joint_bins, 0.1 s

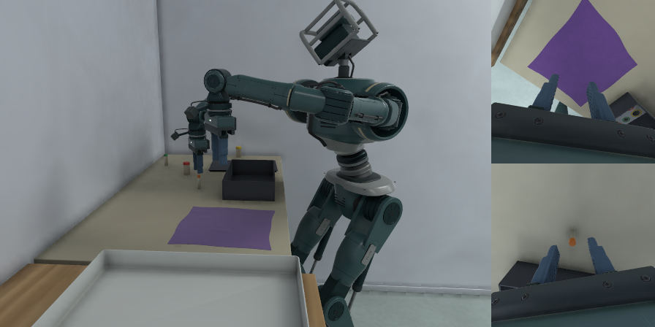R joints 104 46 -118 92 -80 72 -135, 499 -259 904, 0 0 -100, -4 -100 0, 46. L joints 98 26 -86 69 -86 100 -136, 560 159 1045, 0 0 -100, 0 -100 0, 45. Torso joints 379. Base. Camera 895 1083 1284, -39 -88 -25, -91 41 0

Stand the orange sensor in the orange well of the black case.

126 127 128 127 127 126 128 106 128 128 128 128 128 128 128 105 128 128 128 128
